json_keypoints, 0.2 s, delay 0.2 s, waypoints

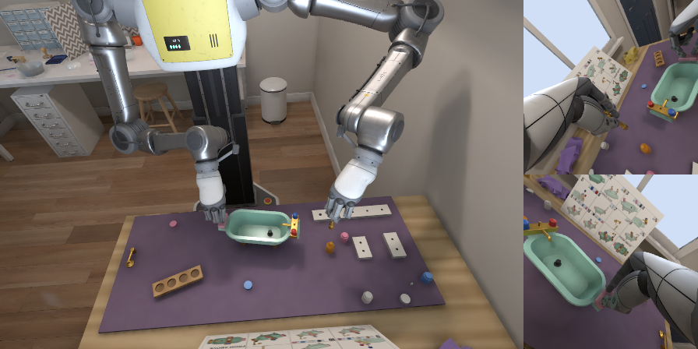R 471 40 126, 1 0 -100, 100 8 1, 2, tips 16 37 134, 17 63 136, 7 47 80, -11 44 71. L 559 343 219, 7 -7 -99, -76 65 -10, 0, tips 17 -43 134, 25 -57 135, 6 -56 135, -11 -47 60. Base. Camera 947 163 780, -69 1 -72, 6 100 -5
{"right": {"points": [470.0, 39.8, 245.5, 459.6, 39.2, 125.5, 481.7, 41.0, 125.6], "thumb": [16.3, 36.8, 134.5], "index": [17.0, 63.1, 136.1], "middle": [6.9, 47.4, 80.0], "ring": [-10.5, 43.6, 70.9]}, "left": {"points": [550.1, 351.3, 338.0, 551.3, 349.0, 217.7, 566.4, 336.1, 219.7], "thumb": [17.3, -43.2, 134.3], "index": [25.4, -57.3, 135.4], "middle": [6.5, -56.2, 135.2], "ring": [-10.9, -46.9, 60.4]}, "base": [0.0, 0.0, 0.000]}

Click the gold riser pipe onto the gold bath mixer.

{"right": {"points": [470.0, 40.1, 244.4, 459.8, 39.3, 124.3, 481.5, 41.1, 124.4], "thumb": [16.7, 37.3, 134.0], "index": [16.9, 63.9, 136.3], "middle": [6.9, 47.3, 80.0], "ring": [-10.5, 43.6, 71.0]}, "left": {"points": [510.1, 276.5, 332.9, 511.0, 273.1, 212.5, 525.2, 259.2, 214.7], "thumb": [17.7, -50.0, 131.9], "index": [25.0, -53.2, 134.1], "middle": [6.0, -53.6, 133.0], "ring": [-10.8, -46.4, 60.7]}, "base": [-0.3, 0.1, 0.000]}
